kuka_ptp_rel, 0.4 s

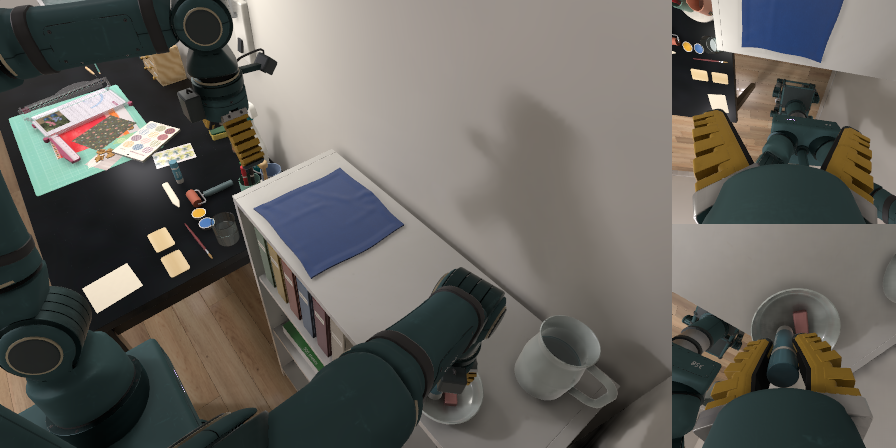R joints -1 19 -1 103 -23 60 -33, 518 -241 71, 0 0 -100, 71 -71 0, 19. L joints -16 4 5 92 -19 92 22, 433 170 292, 0 0 -100, 0 -100 0, 87. Torso joints 149. Camera 250 -358 689, 39 55 -74, 80 -60 -2

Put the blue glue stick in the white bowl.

R: PTP_REL {A1 0.53, A2 0.58, A3 -0.10, A4 0.64, A5 0.24, A6 -1.44, A7 -0.29}
R: GRIP(47.4)
L: PTP_REL {A1 0.01, A2 0.06, A3 -0.01, A4 -0.06, A5 0.00, A6 0.01, A7 -0.02}
